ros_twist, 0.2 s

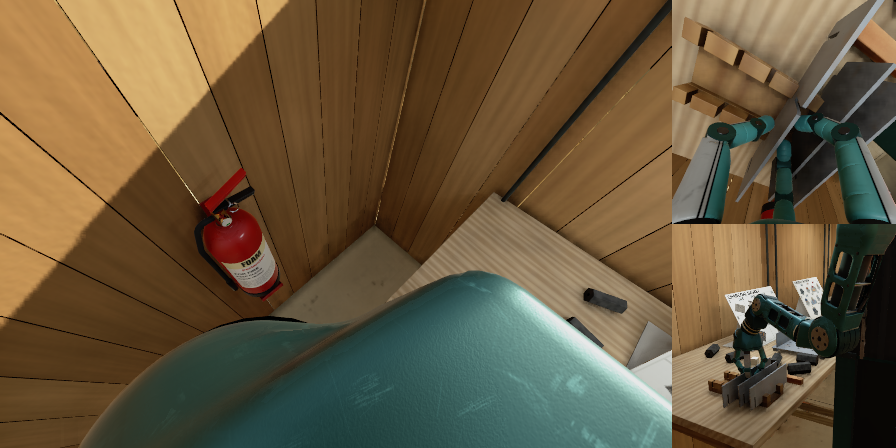R -47 -396 71, 0 0 -100, -2 100 0, 28, tips 0 -22 153, 20 11 152, -19 11 152. Base. Camera 80 -46 850, 38 -35 -86, -67 -74 0

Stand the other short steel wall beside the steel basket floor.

twist: {linear: {x: 0.000, y: 0.000, z: 0.000}, angular: {x: 0.00, y: 0.00, z: 0.00}}
gripper: {position: 0.020}
thumb: {thumb_x: 0.000, thumb_y: 0.025, thumb_z: 0.000}
index: {index_x: -0.015, index_y: -0.012, index_z: 0.005}
middle: {middle_x: 0.015, middle_y: -0.008, middle_z: 0.002}
cmd_vel: {linear: {x: 0.000, y: 0.000}, angular: {z: 0.00}}
